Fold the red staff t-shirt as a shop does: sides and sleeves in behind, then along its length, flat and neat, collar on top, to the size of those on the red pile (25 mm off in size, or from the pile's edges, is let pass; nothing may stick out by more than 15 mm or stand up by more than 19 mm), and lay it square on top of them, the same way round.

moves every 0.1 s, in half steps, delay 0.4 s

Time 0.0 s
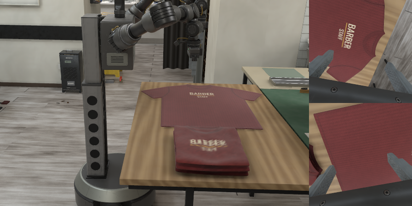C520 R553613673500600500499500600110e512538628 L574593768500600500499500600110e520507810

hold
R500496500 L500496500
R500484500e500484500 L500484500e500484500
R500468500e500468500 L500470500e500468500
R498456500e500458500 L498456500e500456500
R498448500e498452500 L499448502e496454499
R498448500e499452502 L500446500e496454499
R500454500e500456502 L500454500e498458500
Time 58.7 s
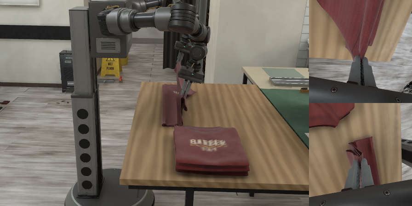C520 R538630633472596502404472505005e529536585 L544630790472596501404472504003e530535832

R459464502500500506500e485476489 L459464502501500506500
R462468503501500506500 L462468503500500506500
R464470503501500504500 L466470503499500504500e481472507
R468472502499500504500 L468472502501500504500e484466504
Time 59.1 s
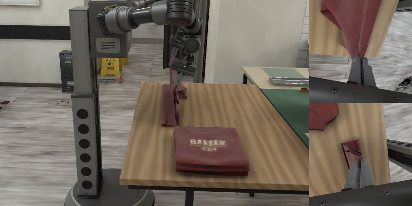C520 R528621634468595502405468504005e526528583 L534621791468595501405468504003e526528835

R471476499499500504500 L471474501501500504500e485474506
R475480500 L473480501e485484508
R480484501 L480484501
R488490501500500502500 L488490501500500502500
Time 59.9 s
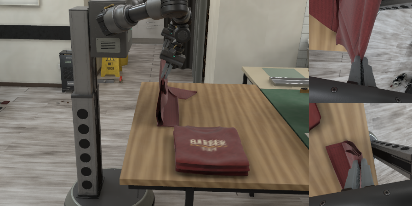C520 R514610634464593502407464504005e520521579 L520610791464593502407464504003e518519839

hold
hold
hold
hold
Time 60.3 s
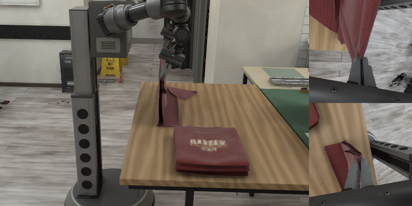C520 R514610634463593502407463504005e520521579 L520609791463593502407463504003e518519839

hold
hold
hold
hold
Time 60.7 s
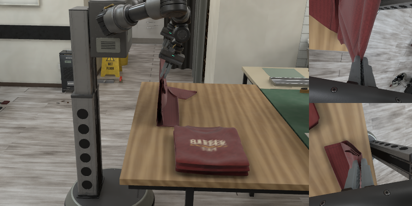C520 R514610634463593502407463504005e520521579 L520609791463593502407463504003e518519839

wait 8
R508506498 L506506500
R514514499 L515514500
R520518499 L520518499
R522518498 L522518498
R522518498 L522518498
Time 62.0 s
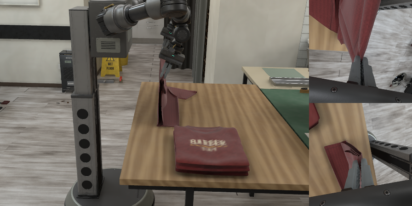C520 R514610634463593502407463504005e520521579 L520609791463593502407463504003e518519839

R522516498 L522516498
R522516498 L522516498
R524514498 L525516500
R527514499 L527514499
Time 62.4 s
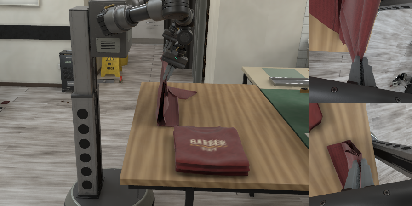C520 R517613634463593502407463504005e522523580 L524613791463593502407463504003e521521837

R527516499 L527514499
R526516498500500498500 L527516499500500498500
R528514497 L529516499
R529514499 L527516499
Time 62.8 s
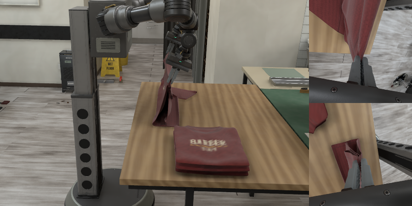C520 R522616634463593502407463504005e524525582 L529616791463593502407463504003e524523835

R527518499 L527516499
R527520499500500498500 L527518499501500498500
R526520498 L527520499
R524520498 L524520498
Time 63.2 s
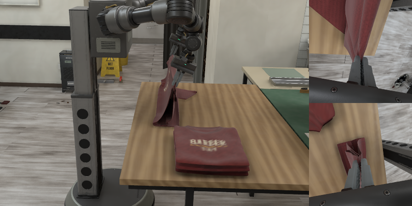C520 R528620634464593502407464504005e526527584 L534620790463593501407463504003e527525832

R524520498 L524520498500500498500
R524522498500500498500e512510515 L524524498
R522524498e509506510 L525524500
R522526498 L523526500e516510482
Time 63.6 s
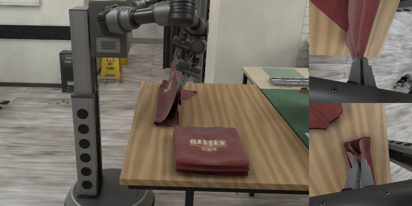C520 R534624633465594502407465504005e529530586 L540624790464593502407464504003e530527829

R520524499 L520524499500500498500
R514516499500500498500 L514514499
hold
hold
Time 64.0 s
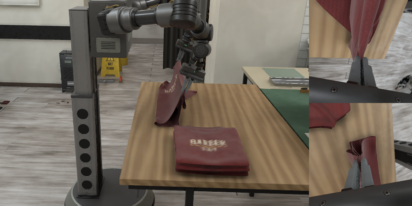C520 R539629633465594502406465504005e531532589 L545629790465594501406465504003e533530826

hold
L498500500
hold
hold
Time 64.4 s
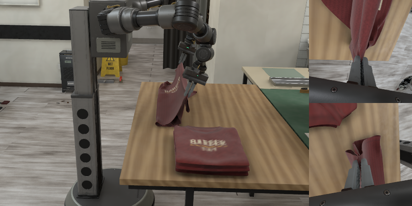C520 R542632633466594502406466504005e533534591 L549632790466594501406466504003e535532824

hold
hold
hold
hold
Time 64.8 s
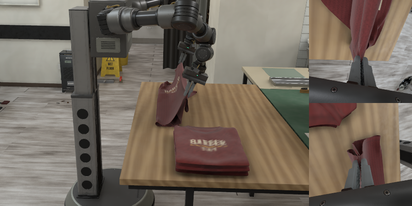C520 R542632633466594502406466504005e533534591 L548632790466594501406466504003e535532824

hold
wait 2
R508510500 L508510500
R518522499 L518522499
R524528498 L524528498502500500500
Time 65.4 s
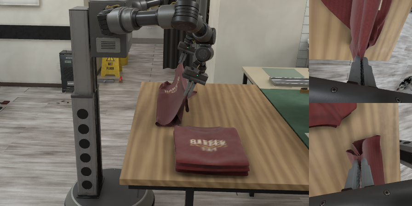C520 R542632633466594502406466504005e533534591 L548632790466594501406466504003e535532824

R526528498500500498500 L526528498501500498500
R524526498 L524526498e510524491
R522524498 L523524500500500498500e507532496
R522522498500500498500 L523524500
R524524498 L525524500500500498500
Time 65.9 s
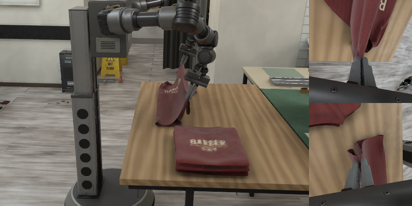C520 R545636633466594502406466504005e534537593 L551636790466594501406466504003e537534822

R529522499501500498500 L527522499
R529522499 L529522499501500498500
R528520497499500496500 L528520497
R528518497 L529518499500500498500
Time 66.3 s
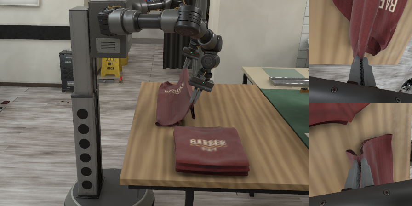C520 R550641633467594501406467504005e537540596 L557641789467594501406467504003e539540820

R529516499 L529516499500500498500
R529518499500500498500 L529516499
R529518499 L529518499501500498500
R528518497500500498500e508524515 L529520499501500496500
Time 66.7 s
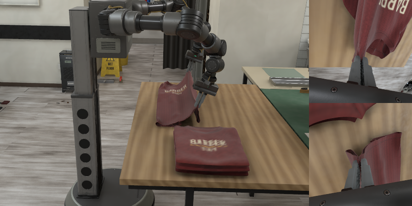C520 R556646632468595502405468504005e539544600 L562646789468595501405468504003e542543815

R526518498e508526515 L527520499
R524520498500500498500e506524517 L524520498
R525518500e507518521 L524518498500500498500
R518522499500500498500e505516521 L518522499
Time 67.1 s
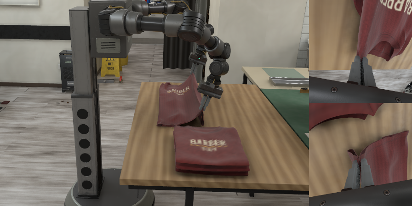C520 R563650632470595502405470504005e541547604 L569650789469595501405469504003e545547810

R510516499500500498500 L511516501e503520487
Le501512496
hold
hold
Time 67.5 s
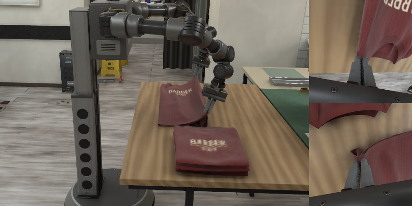C520 R568654632471596501405471504005e542552608 L574654788471596501404471504003e546551806

hold
hold
hold
hold
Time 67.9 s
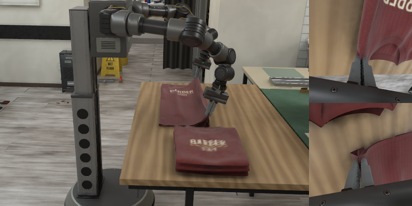C520 R569656632471596501404471504005e543553610 L576656789471596501404471504003e547554804

hold
R506510499 L506510499
R514522499500500498500 L514520499500500498500
R518528499 L516528498
R518526498 L516528500
R516524498500500498500e500532515 L516526500
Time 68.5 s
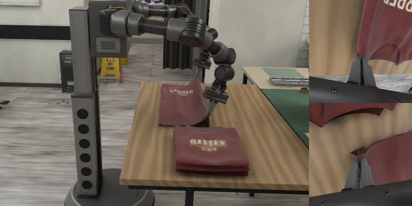C520 R569656632471596501404471504005e543553610 L576656789471596501404471504003e547554804

R514522499 L515522500
R514524499 L514522499
R516524498 L516522498
R516522500 L516524500
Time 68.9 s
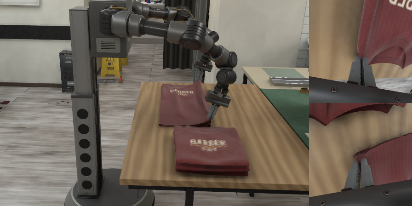C520 R573661632472596501404472504005e544557614 L579661788472596501404472504003e548558800

R516518500 L516520500
R510512499
L504502499
hold
